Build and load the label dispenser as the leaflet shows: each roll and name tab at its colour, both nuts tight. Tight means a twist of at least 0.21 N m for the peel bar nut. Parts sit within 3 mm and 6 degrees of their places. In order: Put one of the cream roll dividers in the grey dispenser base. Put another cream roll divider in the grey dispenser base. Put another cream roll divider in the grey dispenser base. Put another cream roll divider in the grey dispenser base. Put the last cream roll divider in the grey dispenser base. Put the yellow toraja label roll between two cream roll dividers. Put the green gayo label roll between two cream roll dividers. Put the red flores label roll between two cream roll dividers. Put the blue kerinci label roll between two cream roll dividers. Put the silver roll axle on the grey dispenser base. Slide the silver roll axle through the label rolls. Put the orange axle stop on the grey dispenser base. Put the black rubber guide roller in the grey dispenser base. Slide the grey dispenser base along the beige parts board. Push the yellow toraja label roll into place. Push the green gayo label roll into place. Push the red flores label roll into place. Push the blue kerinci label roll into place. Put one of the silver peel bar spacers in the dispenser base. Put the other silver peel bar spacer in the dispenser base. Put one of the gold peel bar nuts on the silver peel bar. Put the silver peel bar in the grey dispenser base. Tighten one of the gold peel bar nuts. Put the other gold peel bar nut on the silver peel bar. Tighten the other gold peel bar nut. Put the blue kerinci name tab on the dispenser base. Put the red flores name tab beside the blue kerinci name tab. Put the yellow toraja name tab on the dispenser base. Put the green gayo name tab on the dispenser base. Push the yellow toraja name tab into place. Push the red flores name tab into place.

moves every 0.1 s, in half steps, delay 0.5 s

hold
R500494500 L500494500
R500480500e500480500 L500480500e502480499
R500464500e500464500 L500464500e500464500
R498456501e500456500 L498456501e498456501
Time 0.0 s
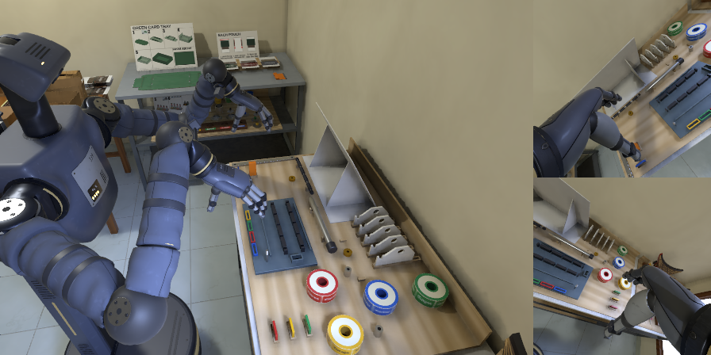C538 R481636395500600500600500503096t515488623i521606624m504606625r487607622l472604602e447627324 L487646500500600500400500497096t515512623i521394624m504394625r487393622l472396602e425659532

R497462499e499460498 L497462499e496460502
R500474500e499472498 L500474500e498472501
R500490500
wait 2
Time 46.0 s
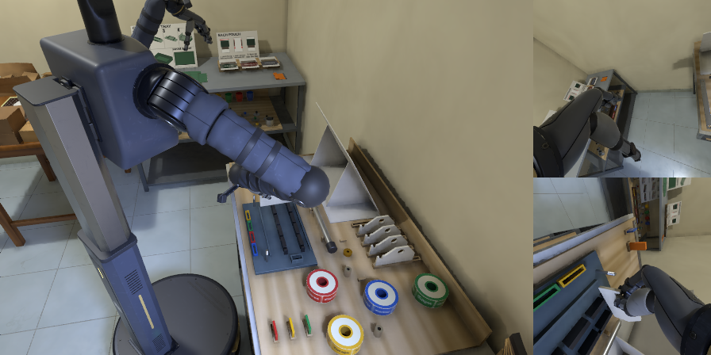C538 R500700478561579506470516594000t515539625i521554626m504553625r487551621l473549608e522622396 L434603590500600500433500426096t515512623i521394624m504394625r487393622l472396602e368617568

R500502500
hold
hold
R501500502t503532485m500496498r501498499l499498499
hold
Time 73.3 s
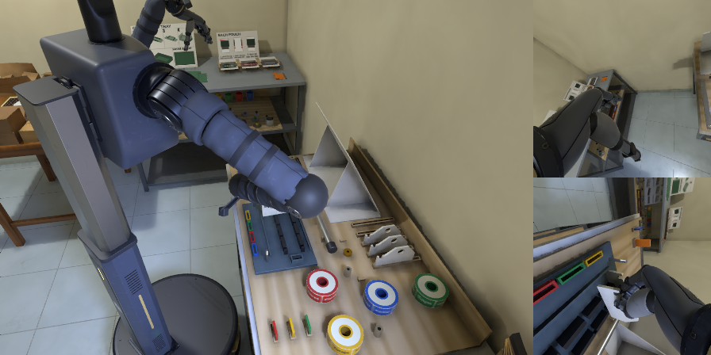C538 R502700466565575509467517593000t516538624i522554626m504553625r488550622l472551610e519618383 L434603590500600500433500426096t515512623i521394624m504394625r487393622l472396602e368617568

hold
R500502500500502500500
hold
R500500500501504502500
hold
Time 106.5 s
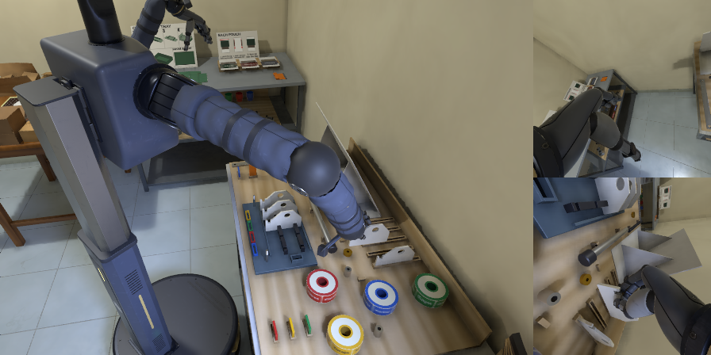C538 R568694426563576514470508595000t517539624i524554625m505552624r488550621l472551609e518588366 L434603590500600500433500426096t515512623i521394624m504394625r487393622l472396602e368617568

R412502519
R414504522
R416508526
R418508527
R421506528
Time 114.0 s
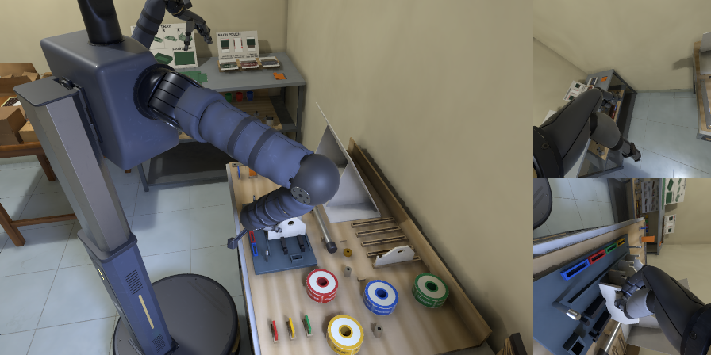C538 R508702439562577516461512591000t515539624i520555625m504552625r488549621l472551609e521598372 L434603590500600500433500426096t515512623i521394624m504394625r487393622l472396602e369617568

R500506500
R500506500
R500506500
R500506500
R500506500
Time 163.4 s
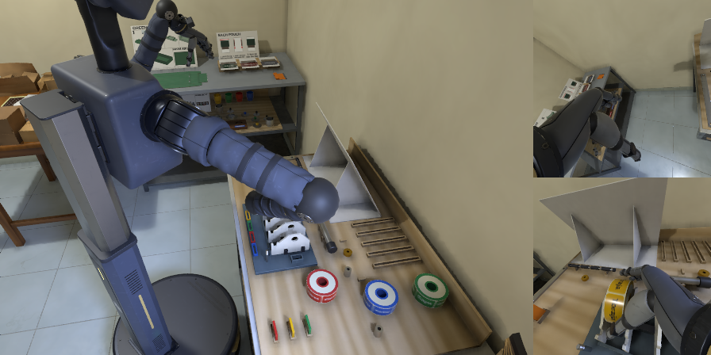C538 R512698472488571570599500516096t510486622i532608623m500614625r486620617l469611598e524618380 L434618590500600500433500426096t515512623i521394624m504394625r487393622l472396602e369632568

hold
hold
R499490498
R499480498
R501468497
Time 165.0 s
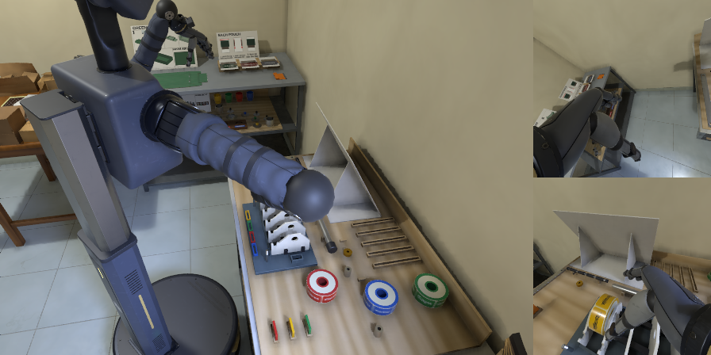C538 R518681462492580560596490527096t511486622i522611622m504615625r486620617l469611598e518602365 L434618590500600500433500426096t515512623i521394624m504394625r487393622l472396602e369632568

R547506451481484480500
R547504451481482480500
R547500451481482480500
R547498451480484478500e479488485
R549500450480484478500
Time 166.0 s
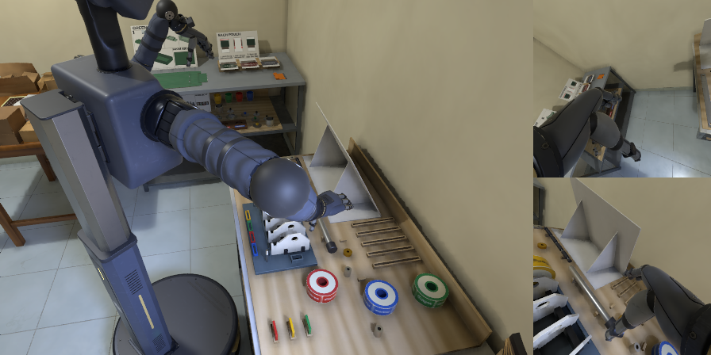C538 R545683434513595527573472562096t511486622i522611622m504615625r486620617l469611598e504587353 L434618590500600500433500426096t515512623i521394624m504394625r487393622l472396602e369632568

R550504447481484480500
R552508448481484480500
R557514455480484478500
R562518462480484478500
R564524467480482478500
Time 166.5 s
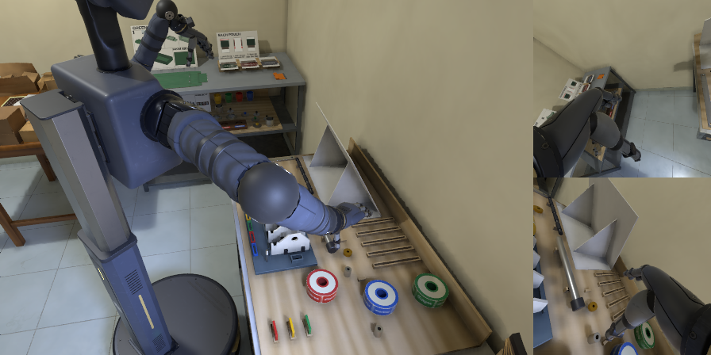C538 R558683419529595514556472578096t511486622i522611622m504615625r486620617l469611598e500587350 L434618590500600500433500426096t515512623i521394624m504394625r487393622l472396602e369632568

R569528468481482480500
R571530469481482480500
R572528470480484478500
R573526468480484478500
R575524467480484478500
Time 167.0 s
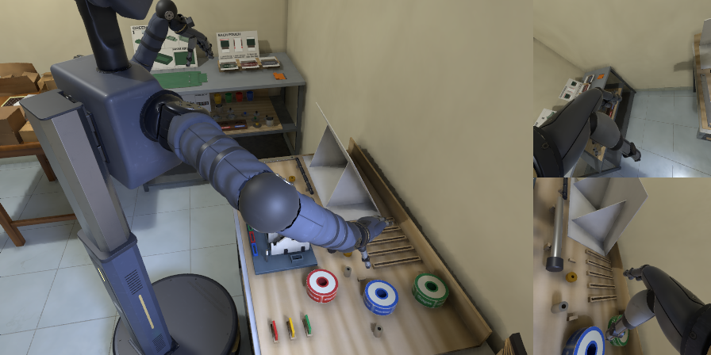C538 R574687407546589503539477589096t511486622i522611622m504615625r486620617l469611598e500591349 L434618590500600500433500426096t515512623i521394624m504394625r487393622l472396602e369632568

R576522464480484478500
R574520465481484480500
R560514473484486483500
R541510483488490487500
R520504492494496492500
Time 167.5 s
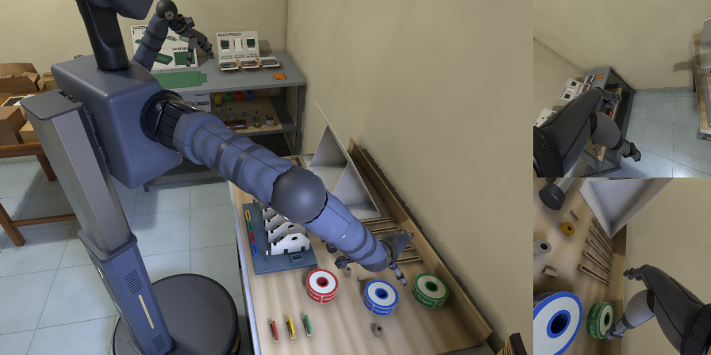C538 R594694398562578497520488597096t511486622i522611622m504615625r486620617l469611598e512596359 L434618590500600500433500426096t515512623i521394624m504394625r487393622l472396602e369632568

hold
hold
hold
hold
R504506498
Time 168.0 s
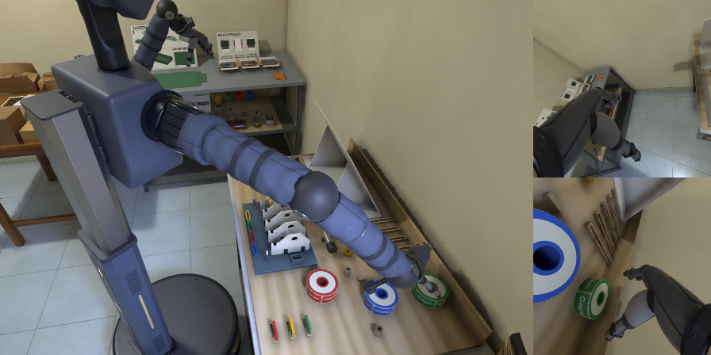C538 R610698391574568495506500600096t511486622i522611622m504615625r486620617l469611598e521606370 L434618590500600500433500426096t515512623i521394624m504394625r487393622l472396602e369632568

R506514500
R511526500
R514532498
R514536498
R510536498
R504532500
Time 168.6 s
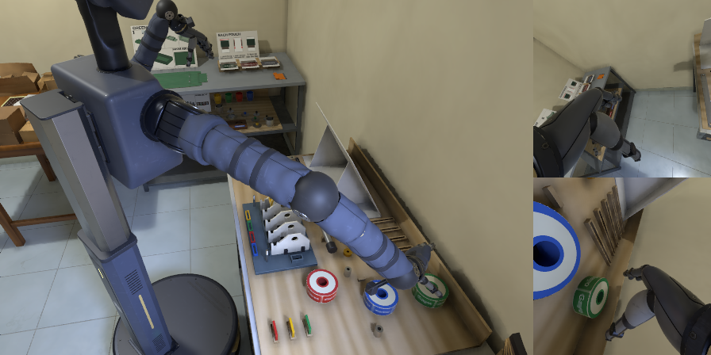C538 R611698391574567495507500600096t511486622i522611622m504615625r486620617l469611598e521607371 L434618590500600500433500426096t515512623i521394624m504394625r487393622l472396602e369632568

R500530500498502501500e505530528
R497530499
R496526502500500500500e507528532
R496524500e509524537
R503512501e509518537
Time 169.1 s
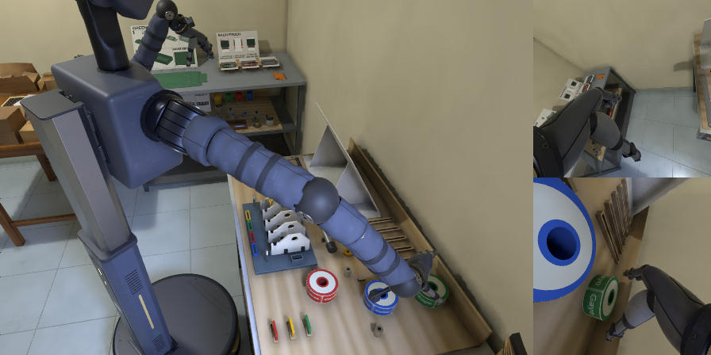C538 R614707391574567495507500600096t511486622i522611622m504615625r486620617l469611598e524618379 L434618590500600500433500426096t515512623i521394624m504394625r487393622l472396602e369632568

R503504501
hold
hold
hold
hold
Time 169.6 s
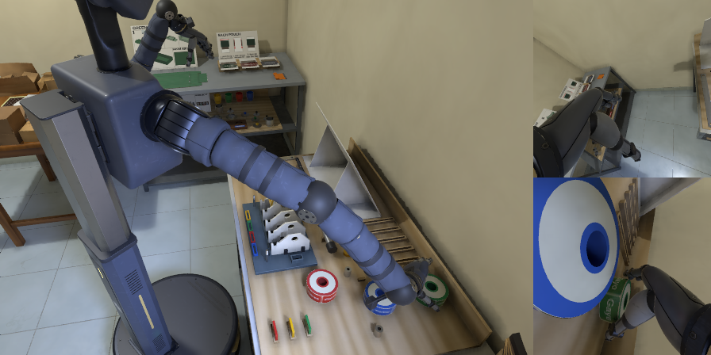C538 R613714391574567495507500600096t511486622i522611622m504615625r486620617l469611598e525626387 L434618590500600500433500426096t515512623i521394624m504394625r487393622l472396602e369632568

Rt501506502i499496501m500488502
Rt502512502i500490504m500485503
Rt503521504i501485505m499485503
Rt503530504i503485504m498486502
Rt503529503i502485503m499487501
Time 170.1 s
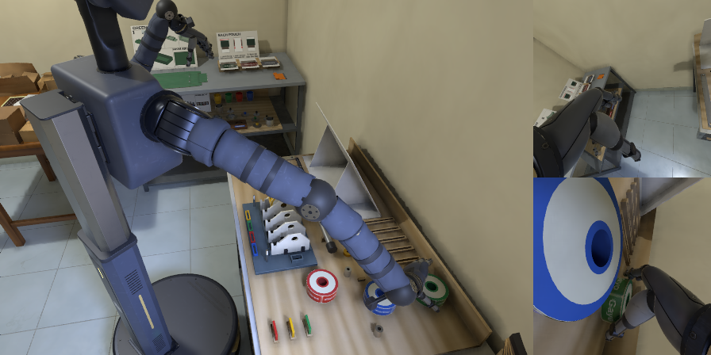C538 R613715391574567495507500600096t511486622i522611622m504615625r486620617l469611598e526627390 L434618590500600500433500426096t515512623i521394624m504394625r487393622l472396602e369632568

Rt503529502i503485503m499486500
Rt502529502i502484503m499485500
R501502502
Rt502529502i500485503
hold
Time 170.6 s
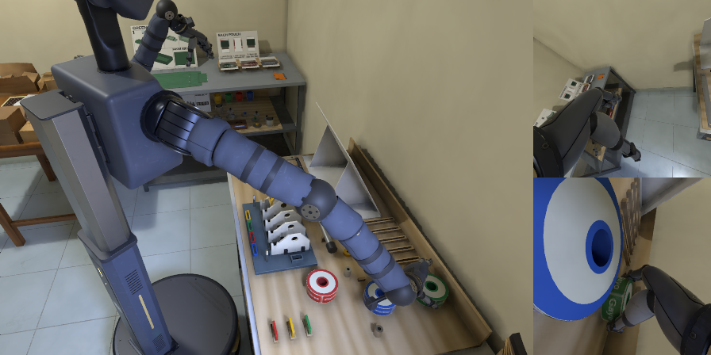C538 R614715391574567495507500600085t513499625i523600626m503598628r486620617l469611598e526627390 L434618590500600500433500426096t515512623i521394624m504394625r487393622l472396602e369632568

Rt503530502
hold
hold
R500496500
R500488500
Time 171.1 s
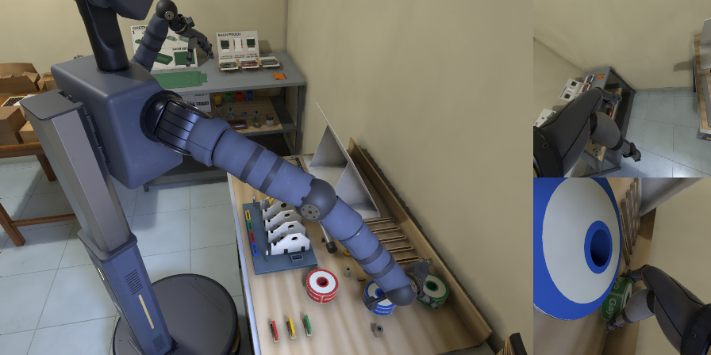C538 R613715391574567495507500600085t513498626i527599626m502599628r486620617l469611598e526627390 L434618590500600500433500426096t515512623i521394624m504394625r487393622l472396602e369632568

R499476498
R496464495500502500500e503446466
R481448497501508502500
R465434504502512504500e475404407
R450438514504516509500
R444446521505520513500
R447462524505520513500
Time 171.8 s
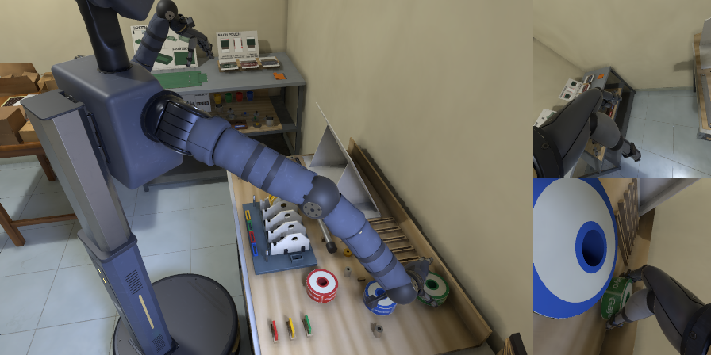C538 R613713391574567495507500600084t515500626i528599626m501599628r486620617l469611598e527622388 L435618590500600500433500426096t515512623i521394624m504394625r487393622l472396602e369632568

R458472524505518511500
R462480522506518508500e471484466
R463484520506516508500
R465486514504514509500
R471486514503512507500
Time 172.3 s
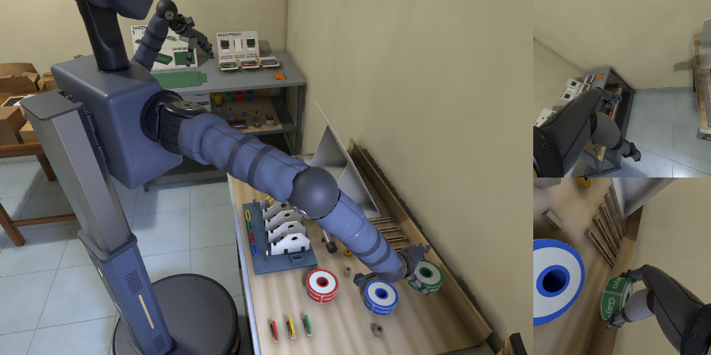C538 R604699392568572486520500598083t515500626i528599626m501599628r486620617l469611598e518602366 L434618590500600500433500426096t515512623i521394624m504394625r487393622l472396602e369632568

R471488514503510507500
R472486511502510506500
R467482515503514507500
R453478523505520511500
R442474528506524515500
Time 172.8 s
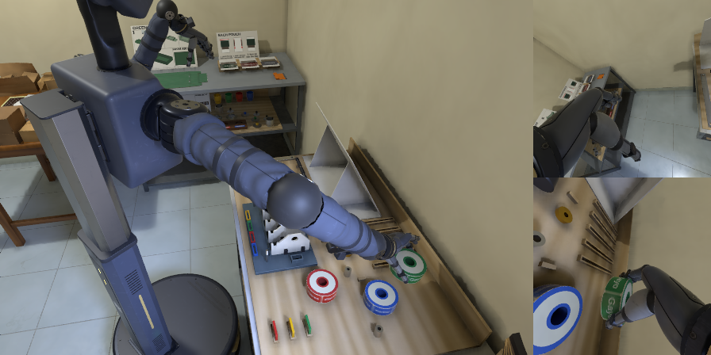C538 R593693397559578479535498593083t515501626i528599626m501599628r486620617l469611598e510598357 L434618590500600500433500426096t515512623i521394624m504394625r487393622l472396602e369632568

R439474529509526518500
R441476531514524518500
R447482535518522518500
R454486536521520520500
R456486535523518519500
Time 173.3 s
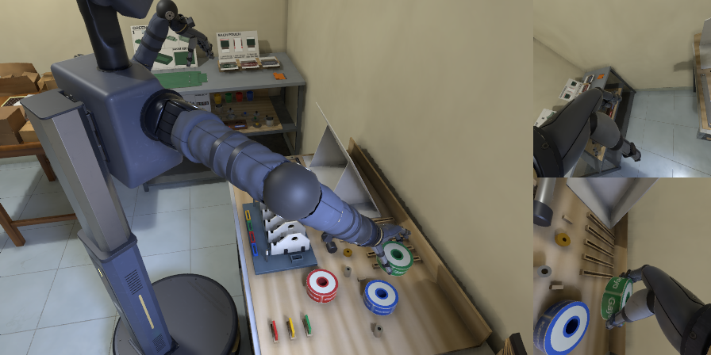C538 R584689402550583475547498588083t515501626i528599626m501599628r486620617l469611598e509590356 L435618590500600500433500426096t515512623i521394624m504394625r487393622l472396602e369632568

R458486535523518519500
R458488535523518519500
R455490533524518521500
R457492533524518521500
R457492533523518519500
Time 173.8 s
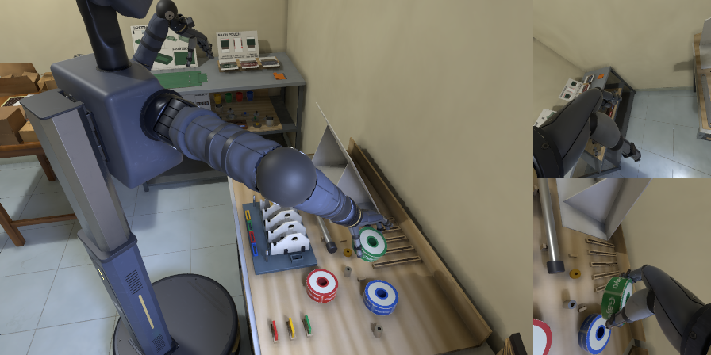C538 R568684410530593479565497576083t515501626i528599626m501599628r486620617l469611598e507583355 L434618590500600500433500426096t515512623i521394624m504394625r487393622l472396602e369632568

R455490533523518519500
R453486532523518519500
R453486532523518519500
R453486534523518519500
R455488538523518519500
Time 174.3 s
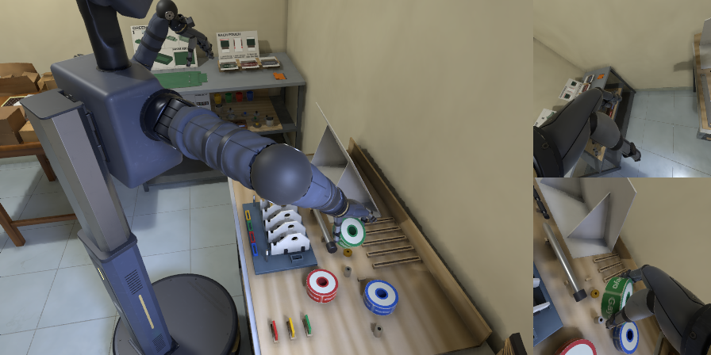C538 R556682420510599496578495563083t515501626i528599626m501599628r486620617l469611598e505581354 L434618590500600500433500426096t515512623i521394624m504394625r487393622l472396602e369632568

R454492540524518516500
R453496543527516513500
R454498545530516509500
R452502546530516509500
R452504548530516509500
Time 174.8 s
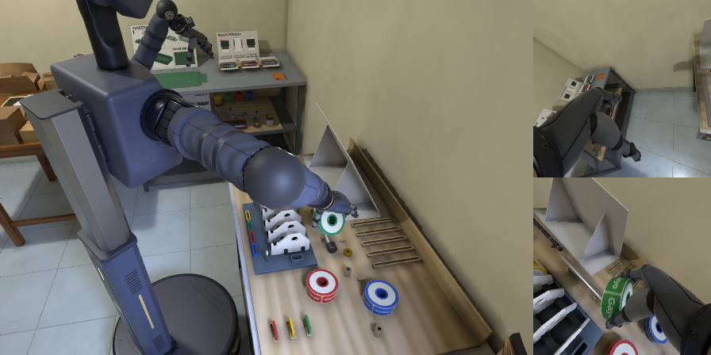C538 R543679430494598517588498547083t515501626i528599626m500599628r486620617l469611598e502582352 L434618590500600500433500426096t515512623i521394624m504394625r487393622l472396602e369632568

R451502548530516509500
R451500548530516509500
R452502548527516508500
R460504545523514508500e555520544
R475510534516508507500
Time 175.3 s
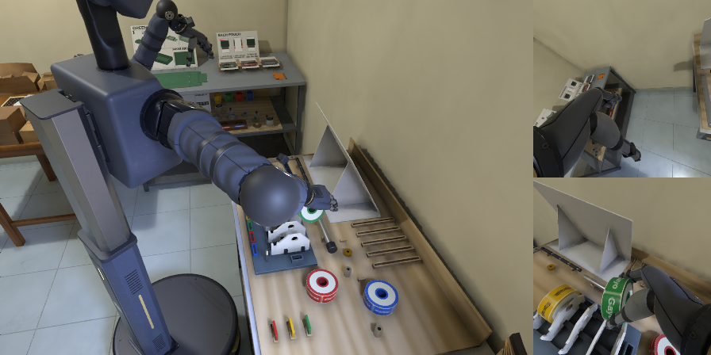C538 R530678442487590542595498533083t515501626i528599627m500599628r486620617l469611598e500589350 L434618590500600500433500426096t515512623i521394624m504394625r487393622l472396602e369632568

R486514523
R495514513503500501500
R496512506
R496508502
hold
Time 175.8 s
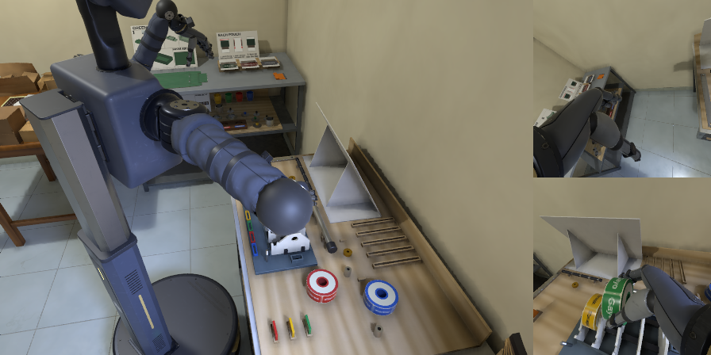C538 R518678456489575565598499518082t515501626i528598627m500599628r486620617l469611598e508598355 L434618590500600500433500426096t515512623i521394624m504394625r487393622l472396602e369632568

hold
hold
hold
hold
hold
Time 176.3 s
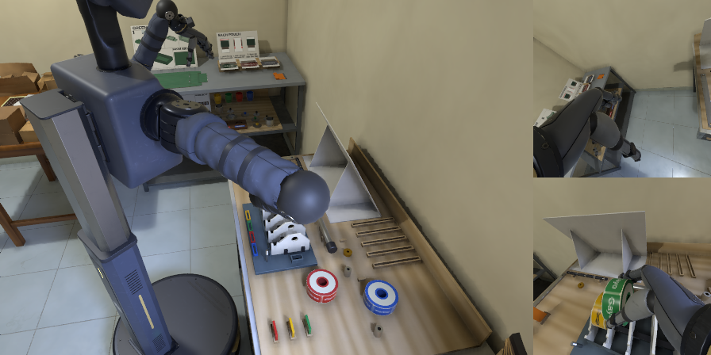C538 R516681460488572568598500517081t515502627i529597627m499599628r486620617l469611598e515600362 L434618590500600500433500426096t515512623i521394624m504394625r487393622l472396602e369632568

hold
hold
R500498500500502500500
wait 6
R500500500
hold
hold
Re504498505
hold
hold
hold
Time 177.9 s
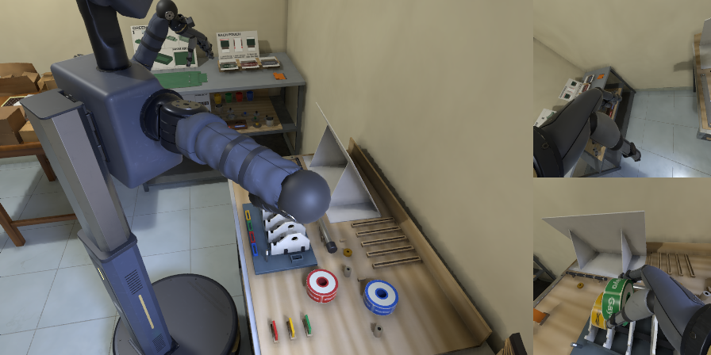C538 R516682460488573568599500517081t515502627i529597627m499599628r486620617l469611598e515600362 L434618590500600500433500426096t515512623i521394624m504394625r487393622l472396602e369632568

hold
hold
hold
Re497500497
Re497500497
Re499500498
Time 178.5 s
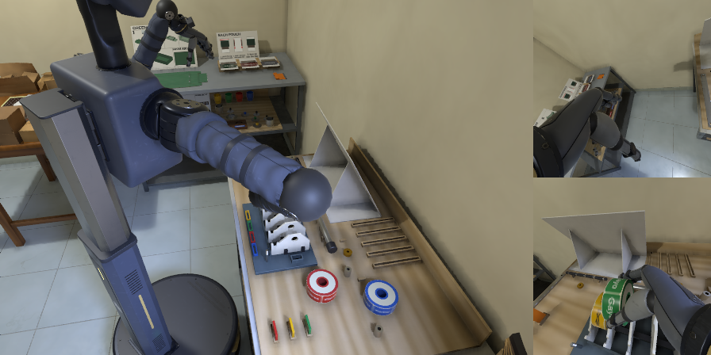C538 R516682460488573568599500517081t515502627i529597627m499599628r486620617l469611598e516600363 L434618590500600500433500426096t515512623i521394624m504394625r487393622l472396602e368632567

Re499500498
Re500500500
Re499500498
Re500500500
Re500500500
Re500500500
R497500499501500497500e500502500
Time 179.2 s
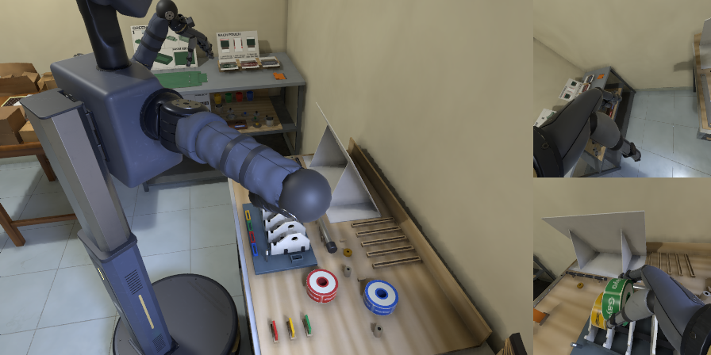C538 R516682460488573568599500517081t515502627i529597627m499599628r486620617l469611598e516600363 L434618590500600500433500426096t515512623i521394624m504394625r487393622l472396602e368632568

R495498498505498491500e504504505
R493498499507498491500
R491500499509500490500e508508510
R489500500508500488500e509514511
R489500500508498488500e486528486 Le502502499
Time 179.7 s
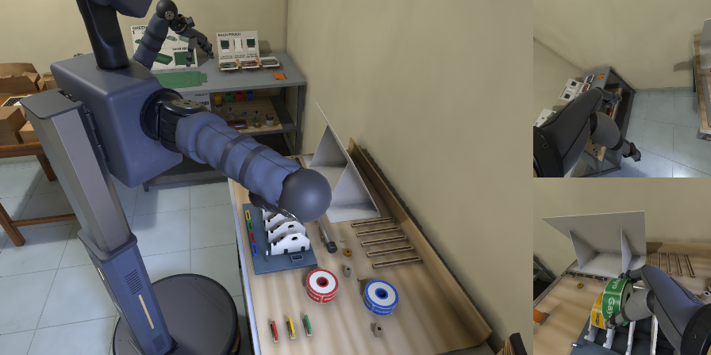C538 R516682460488573568599500517081t515502627i529597627m499599628r486620617l469611598e516600363 L434618590500600500433500426096t515512623i521394624m504394625r487393622l472396602e368632568

R493498499507498491500e478526479 Le499500498
Re476522478 Le500502500
Re478520477 Le500502500
R499500498e478516479 Le499500498
hold
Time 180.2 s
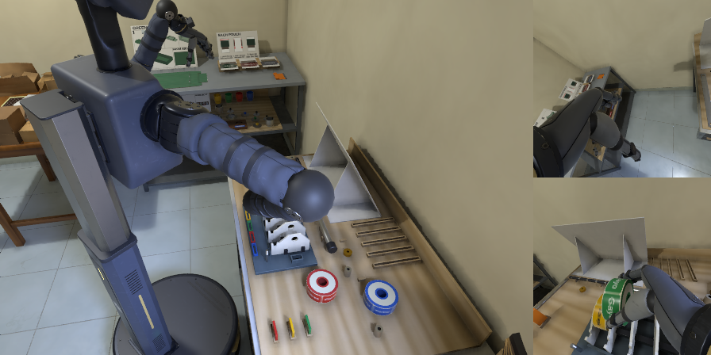C538 R514681460495569572598490517081t515502627i529597627m499599628r486620617l469611598e517602365 L434618590500600500433500426096t515512623i521394624m504394625r487393622l472396602e369632568

hold
hold
hold
hold
hold
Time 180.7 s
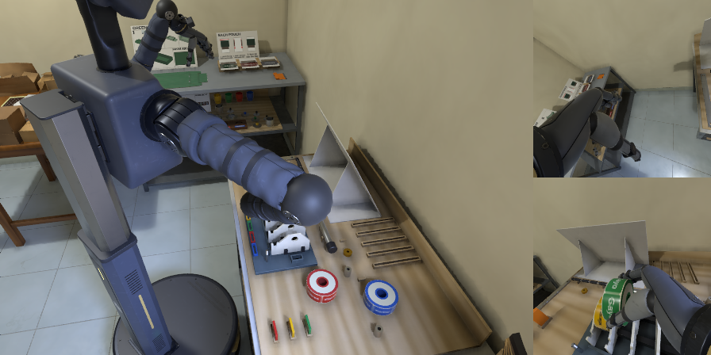C538 R513681460496567574597486518081t515502627i529597627m499599628r486620617l469611598e517604365 L434618590500600500433500426096t515512623i521394624m504394625r487393622l472396602e369632568

hold
hold
hold
R499500498
R499504498
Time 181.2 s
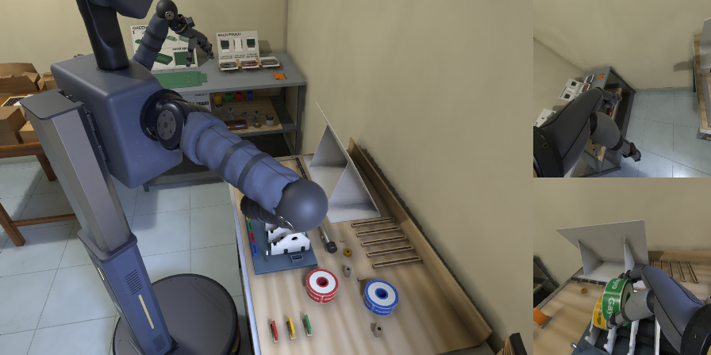C538 R513682459496567574597486518081t515502627i529597627m499599628r486620617l469611598e515605362 L434618590500600500433500426096t515512623i521394624m504394625r487393622l472396602e369632568

R500506500
R500508500
R500508500
R500510500
R500510500
R499510498
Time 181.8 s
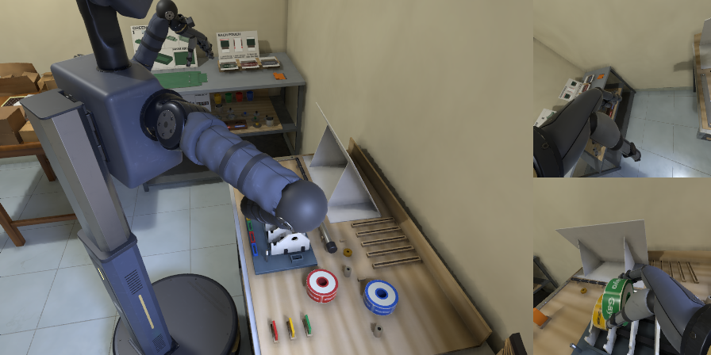C538 R513682459496567574597486517081t515502627i529597627m499599628r486620617l469611598e514605362 L434618590500600500433500426096t515512623i521394624m504394625r487393622l472396602e369632568

R499510498
R499510498
R499512498
R499512498
R499512498
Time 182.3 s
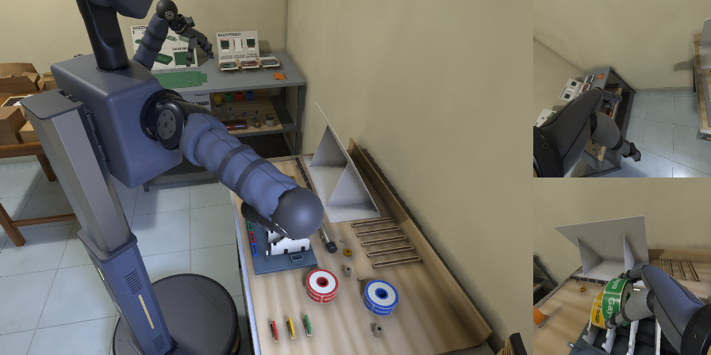C538 R513685460496567574597486518081t515502627i529597627m499599628r486620617l469611598e513609361 L434618590500600500433500426096t515512623i521394624m504394625r487393622l472396602e369632568

R499510498
R501510497
R501510497
R499508498
R497508499
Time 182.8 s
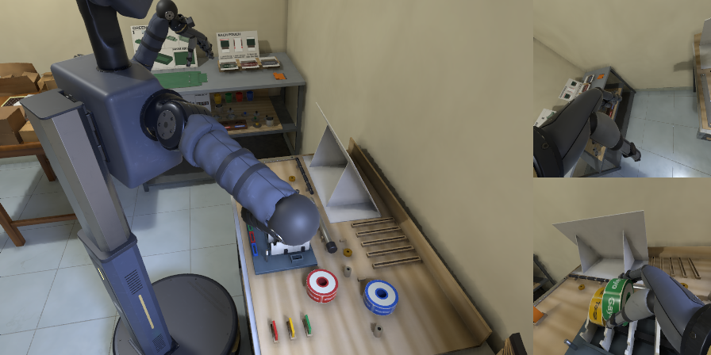C538 R513688459496567574597486518081t515502627i529597627m499599628r486620617l469611598e511612360 L434618590500600500433500426096t515512623i521394624m504394625r487393622l472396602e369632568

R499512498
R500514500
R500512500
R499510498
R499510498
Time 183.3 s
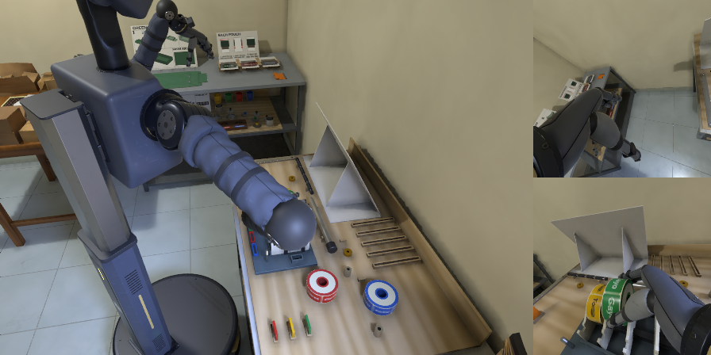C538 R514691459496567574597486518081t515502627i529597627m499599628r486620617l469611598e510614360 L434618590500600500433500426096t515512623i521394624m504394625r487393622l472396602e369632568

R499508498
R500506500
R500506500
R500506500
R498506501
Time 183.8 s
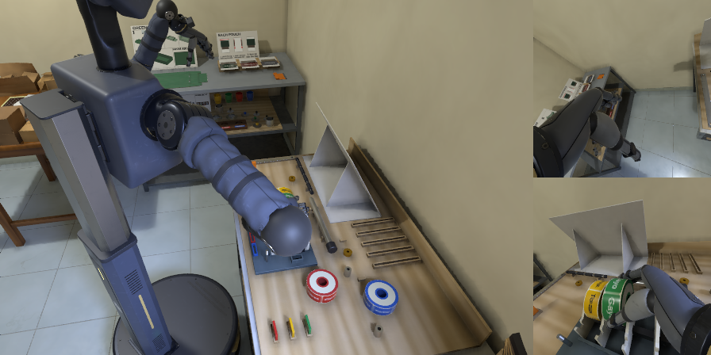C538 R513695459496567574597486518081t515502627i529597627m499599628r486620617l469611598e508618359 L434618590500600500433500426096t515512623i521394624m504394625r487393622l472396602e369632568

R498504501
R500502500
R500502500
R500504500
R499504498
